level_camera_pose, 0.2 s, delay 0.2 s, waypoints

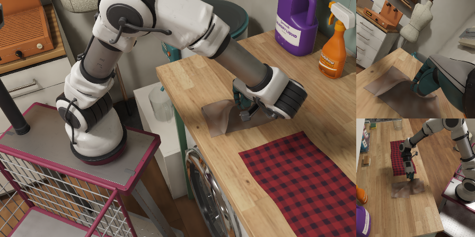R 98 686 717, -12 94 32, -33 -34 88, 0, tips 16 39 123, 17 53 124, 6 45 63, -10 44 55. Camera 1668, -8 71 70, 99 11 0
R525671429488594532467466588000t500500500i500500500m500500500r500500500

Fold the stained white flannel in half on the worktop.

R525674428488595530466467588000t500505498i501494498
